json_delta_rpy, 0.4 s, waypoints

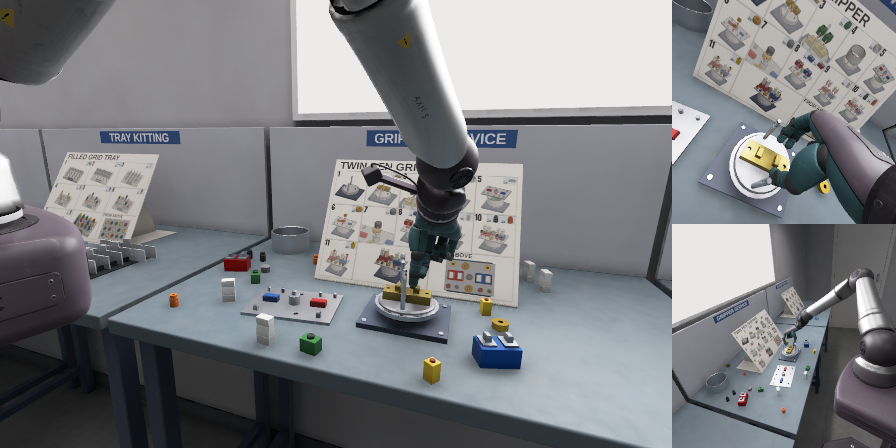R 583 -210 85, -3 13 -99, 96 28 1, 37, tips 15 20 124, 24 73 126, 6 72 125, -10 41 61, -21 40 55. Base. Camera 35 -445 311, 78 58 -23, 60 -80 1

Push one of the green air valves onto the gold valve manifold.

{"arm": {"position": {"x": -58.8, "y": 24.6, "z": 58.5}, "rotation": {"roll": -2.2, "pitch": -0.6, "yaw": -3.5}, "grip": 0.30, "thumb": {"thumb_x": 0.5, "thumb_y": 5.0, "thumb_z": 0.0}, "index": {"index_x": 0.0, "index_y": -4.0, "index_z": -0.5}, "middle": {"middle_x": 0.5, "middle_y": -2.5, "middle_z": 0.0}, "ring": {"ring_x": 0.0, "ring_y": -1.0, "ring_z": 5.1}, "little": {"little_x": -0.1, "little_y": -1.4, "little_z": 4.7}}, "base": {"forward": 0.0, "left": -0.1, "turn_left": 0.0}}
